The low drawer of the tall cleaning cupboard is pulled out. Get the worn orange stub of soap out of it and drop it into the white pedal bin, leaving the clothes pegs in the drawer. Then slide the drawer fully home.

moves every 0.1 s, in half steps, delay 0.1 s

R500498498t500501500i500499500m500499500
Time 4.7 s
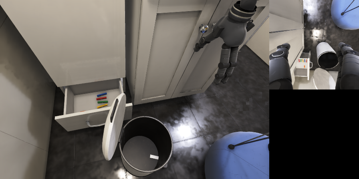C555 R576588354500600500523500403152t500408677i515590678m485590678e616461444

R487498492498500500500t500509500i500491500m500491500
R468498485492500499500t500512500i500488500m500488500
R445498475486500496500t500511499i500489499m500489499
R427496464485500495500t500508499i500490499m500490499
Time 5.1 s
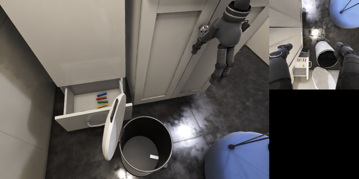C555 R569588351502600494523494403136t500420677i515578678m485578678e615467444

R413496460483502495500t500507500i500489500m500489500
R407494461481502495500t500506500i500488500m500488500
R419492465485502495500t500506500i500488500m500488500
R440492472490500496500t500507500i500488500m500488500
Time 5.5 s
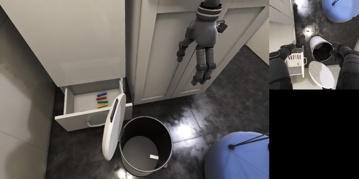C555 R550588342506598480521479405114t500428677i515565678m485565678e611494442

R451494478492500497500t500508500i500488500m500488500e473552481
R453494480492502497500t500508500i500488500m500488500e470520485
R453492480494502497500t500509500i500488500m500488500e468508487
R455492480494502497500t500509500i500495500m500495500e466502486
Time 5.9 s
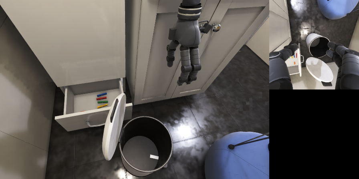C555 R538587338509596474520473406090t500437677i515550678m485550678e604503437

R457492481494502497500t500510500i500495500m500495500e468500487
R458492481494500497500t500510500i500497500m500497500e470500487
R457492481494500497500t500510500e468498485
R455492480494502497500t500502500i500497500m500497500e464496484
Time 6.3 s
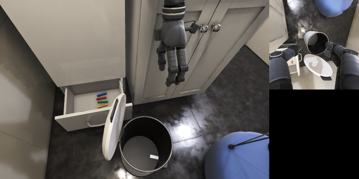C555 R528586334512595470519468407074t500449677i515546678m485546678e595503433

R452490482494502497500t500507499i500492499m500492499e462494482
R452490484495502495500t500501500i500499500m500499500e461494479
R452488484497502495500t500508499i500496499m500496499e459490479
R452488484497502495500t500501500i500504500m500504500e457488479
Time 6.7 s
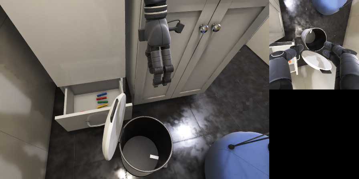C555 R517584330516593466516464408065t500454676i515542678m485542678e586502429

R452486486499502496500e457484477
R452486484499502496500t500498501i500503501m500503501e455482475
R452486484499502496500e454478474
R452488486501502496500t500499500e452474472
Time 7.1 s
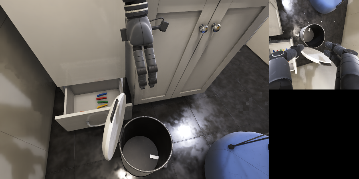C555 R506582327519591464513461409068t500454677i515545678m485545678e575497423

R449486488501502494500e449470467
R447486487501502494500e447468463
R449484490503502494500e448466461
R451482492505502495500e444458459
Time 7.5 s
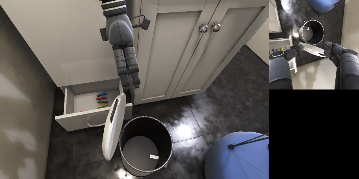C555 R495579324524590464510461408068t500454676i515545678m485545678e564490415

R453480492505502495500e446454459
R451478492505502495500e447452455
R448478496509500493500e442446444
R445478501511500494500e438438433
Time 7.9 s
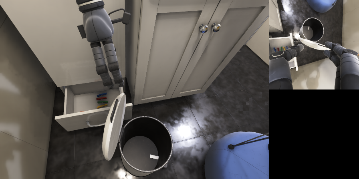C555 R482576323529591469507465406068t500454676i515545678m485545678e552479405

R439474502513502492500e434430422
R439470504515502494500e433424412
R438476510517500495500e433428398
R433472515519500495500e434422384
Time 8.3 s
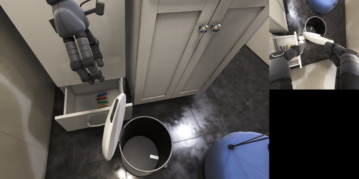C555 R469570325533591476504473404068t500454676i515545678m485545678e539462387

R431476523523500496500e436436372
R429474527524498500500e441446367
R428482531522496504500e447464366
R419488540521494507500e453480365
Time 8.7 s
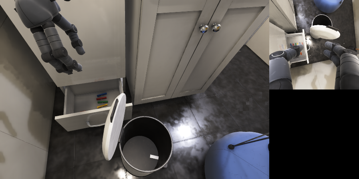C555 R453566332535593490504488401068t500454676i515545678m485545678e527449360

R412494544518492513500e460506382
R413502547511490518500e474528425
R417516547504490523500e483546467
R417528547500488526500e489556494
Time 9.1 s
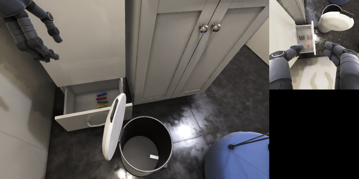C555 R433566343524597499511496401068t500454676i515545678m485545678e521451343

R422536546494488527500
R431534536490488527500
R445532528490490525500e502564525
R463524516491492519500e501560518
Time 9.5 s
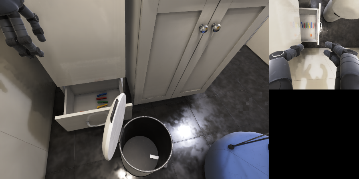C555 R416573351507600494521492402068t500454676i515545678m485545678e520461346

R482518509494496511500
R495510503497498506500
hold
hold
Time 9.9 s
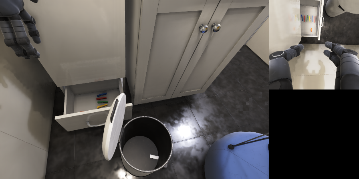C555 R413576352503600491523491403068t500454676i515545678m485545678e521465349

R507498497
hold
hold
R504498499
R504504499
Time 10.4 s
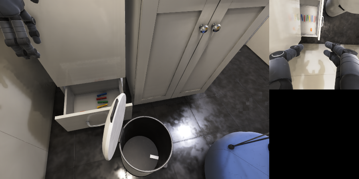C555 R413576352503600491523490403068t500454676i515545678m485545678e521464349

R506510499e496530489
R506518499e494538489
R506524501e494544485
R502526498e494548485
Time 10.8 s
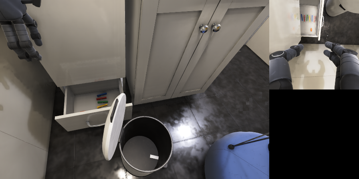C555 R413580352503600491523491403068t500454676i515545678m485545678e521469350

R504536499e494560485
R504542499e494566485
R504546499e494566485
R504554499e494570485
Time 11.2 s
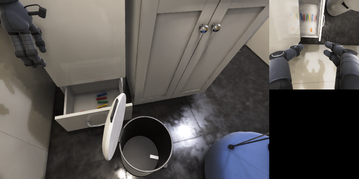C555 R413589352503600491523491403068t500454676i515545678m485545678e521479350

R504550499e494568485
R504544499e494564487
R504538499e496562487
R504538499e496562487
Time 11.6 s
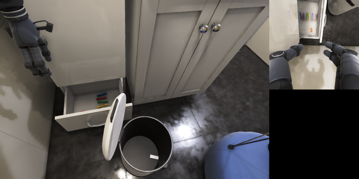C555 R413601352503600491523491403068t500454676i515545678m485545678e521490350

R504542499e494564485
R504544499e494564485
R504542499e496562487
R504536499e496558487
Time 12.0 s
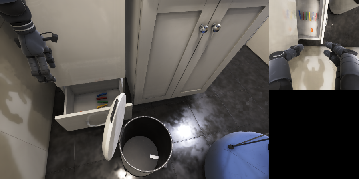C555 R413611352503600491523491403068t500454676i515545678m485545678e521500349

R504536499e496560487
R504540499e496562487
R504542499e494562487
R504542499e494562487
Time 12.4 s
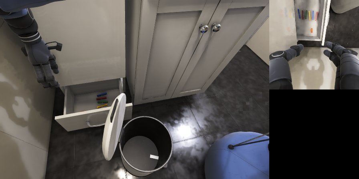C555 R413621352503600491523491403068t500454676i515545678m485545678e521510349

R504540499e496562487
R504540501e496562487
R504540501e496560487
R504540499e496560487
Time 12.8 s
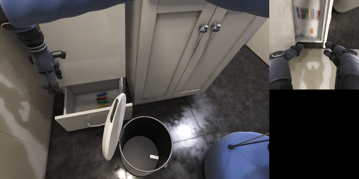C555 R413630352503600491523491403068t500454676i515545678m485545678e521520349

R502542498e496562487
R502540498e496560487
R504540499e496560487
R504538499e496560489
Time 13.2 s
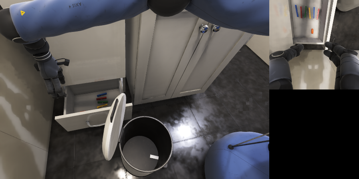C555 R413641352503600491523491403068t500454676i515545678m485545678e521530349

R504542499e496562489
R502542498e496560487
R502540500e496560487
R502538498e496560489
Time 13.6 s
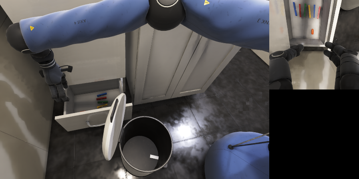C555 R413651352503600491523491403068t500454676i515545678m485545678e521540349

R504536499e497558491
R504532499e497554491
R502524500e496546489
R502516500e494536487
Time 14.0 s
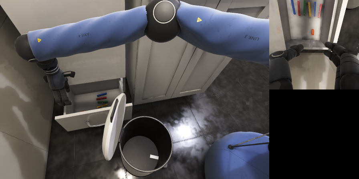C555 R413660352503600491523491403068t500454676i515545678m485545678e521548349

R504508499e494528487
Re494520489
hold
hold
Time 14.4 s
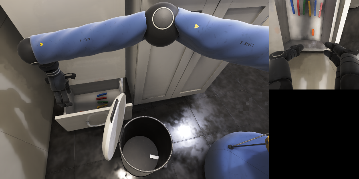C555 R413661352503600491523491403068t500454676i515545678m485545678e521550349

R508518503
R513538506
R520566513502500500500e503556517
R523584518e507566521
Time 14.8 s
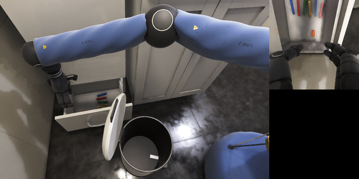C555 R415667353503600491523491403068t500454676i515545678m485545678e522555352

R526598516e507568519
R523594510500500502500e506562513
R521590507e504566503
R513578506
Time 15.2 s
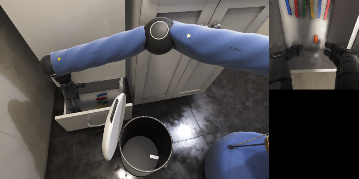C555 R420691356503600492523491403068t500454676i515545678m485544678e523567356

R507566505
R502544500
R500528498
R500518498
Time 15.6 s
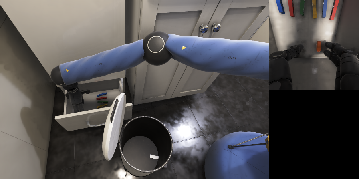C555 R420703357503600492523491403068t500454676i515545678m485544678e523576353

R502510498
hold
hold
hold
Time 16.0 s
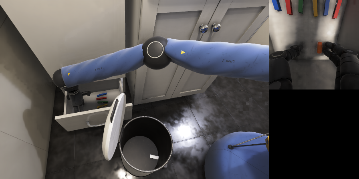C555 R420705357503600492523491403068t500454676i515545678m485544678e523577352

hold
R502494498
R504490499
hold
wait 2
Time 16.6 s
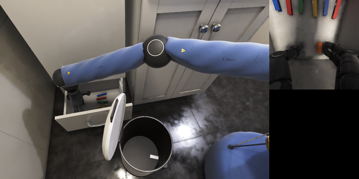C555 R420704357502600492523491403068t500454676i515545678m485544678e523577353

hold
R503498496t500505500i500495500m500495500
R503502494t500509500i500491500m500491500
R503502494502500500500t500502500i500498500m500498500
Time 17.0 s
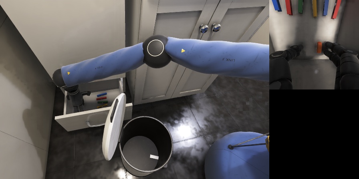C555 R420705356502600492523491403064t500456676i515542678m485542678e523577353

R503500494504500501500t500505499i500496499m500496499
R503500492504500501500t500506500i500493500m500493500
R503500492504500503500t500511500i500488500m500488500
R503500494504500503500t500511500i500488500m500488500
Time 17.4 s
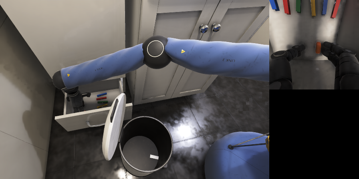C555 R420706355502600494523494403050t500463676i515535678m485535678e523576353

R505502497504500501500t500511500i500489500m500489500
R505500495504500501500t500504500i500495500m500495500
Rt500504501i500496500m500496500
Rt500501500i500499500m500499500
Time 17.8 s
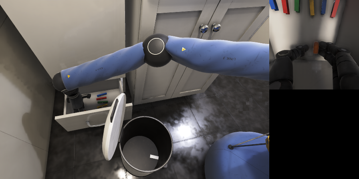C555 R421706354501600498523498403029t500473676i515524678m485524678e523575354

Rt500503499i500497499m500497499
Rt500506498i500495498m500495498
Rt500508498i500494498m500494498
R502498500i500495499m500495499
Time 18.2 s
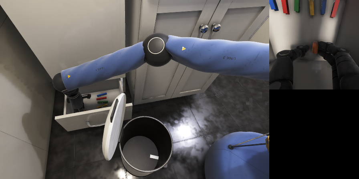C555 R421706354501600498523498403021t500476675i515520677m485520677e523576354

hold
Rt500503500i500497500m500497500
Ri500497500m500497500
R502490500t500503499
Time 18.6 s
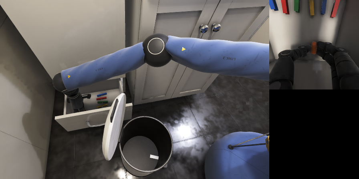C555 R421706355501600497523497403014t500480675i515517677m485517677e523576354

R502482500t500504499i500496499m500496499
R502472498t500505499
R502462498
R496446499i500496499m500496499
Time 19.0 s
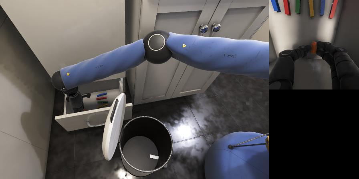C555 R421702354501600497523497403013t500481675i515517677m485517677e524572356

R490430496i500495499
R502500500m500495499
Rt500505498
R502496498
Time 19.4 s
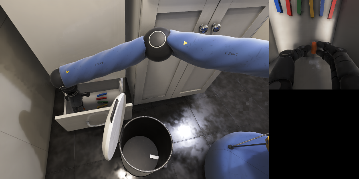C555 R421701354501600497523497403013t500481676i515516677m485516677e524572356

hold
hold
R494492499
R484488499
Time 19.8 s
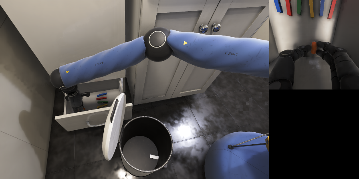C555 R420700354501600497523497403013t500481676i515516677m485516677e523572355

R480484499
R480484499
R488486498
hold
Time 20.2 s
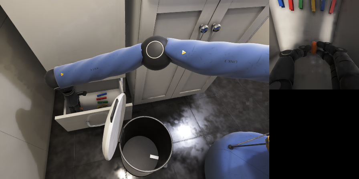C555 R416698354501600497523497403013t500481676i515516677m485516677e521574347

R502496500
hold
hold
R504490501
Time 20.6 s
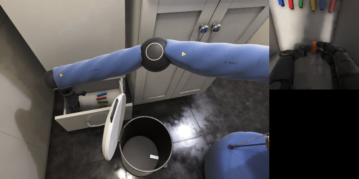C555 R416698354501600497523497403013t500481676i515516677m485516677e521575346

R504482501e499498492
R502472500e498490488
R502464498e500484486
R504458499e500478488
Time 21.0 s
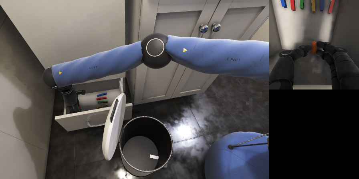C555 R415693354501600497523497403013t500481676i515516677m485516677e521569347

R504450501e500472490
R504448499e499472492
R504458499e498478488
R502462498e497480483
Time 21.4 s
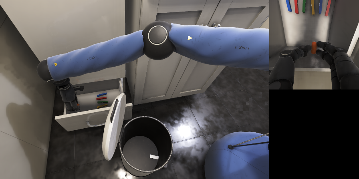C555 R416684354501600497523497403013t500481676i515516677m485516677e521560348

R502466498e497484483
R504468501e498488486
R504466501e498486486
R504462499e498482486
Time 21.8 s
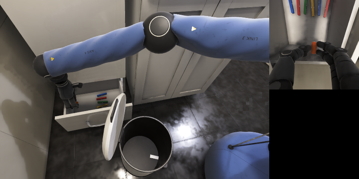C555 R416676354501600497523497403013t500481676i515516677m485516677e521553348

R504456499e498478486
R504456501e498476486
R502460498e497478483
R502464498e497482483
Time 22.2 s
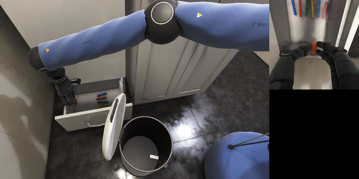C555 R416668354501600497523497403013t500481676i515516677m485516677e521545348

R504464499e498486486
R504462501e500482486
R504460501e499480484
R504460499e497482483
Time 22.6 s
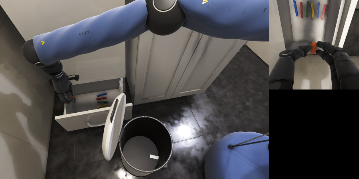C555 R416661354501600497523497403013t500481676i515516677m485516677e521537348

R504460499e498482486
R504464499e499484484
R504460499e497480483
R504456499e497478483
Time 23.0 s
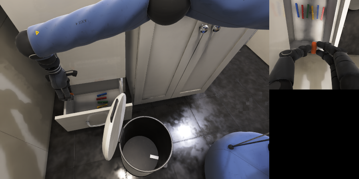C555 R416653354501600497523497403013t500481676i515516677m485516677e521529348

R504454501e497476483
R504456501e497476483
R502458498e499478482
R504460499e497482483
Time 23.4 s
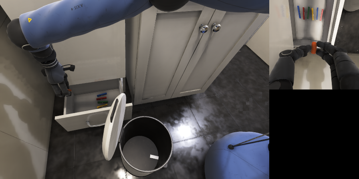C555 R415644354501600497523497403013t500481676i515516677m485516677e521520348

R504462499e499482484
R504464501e497484483
R504464499e499486482
R504466499e499486480
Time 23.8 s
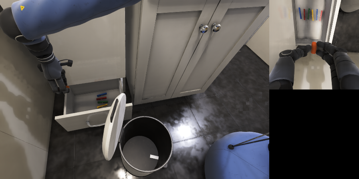C555 R415637354501600497523497403013t500481676i515516677m485516677e521513348

R504470499e498490477
R506480499e497500479
R506488501e499510484
R504492501
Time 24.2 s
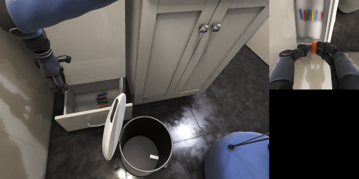C555 R416633354501600497523497403013t500481676i515516677m485516677e521509347

hold
hold
hold
R509484491500498500500
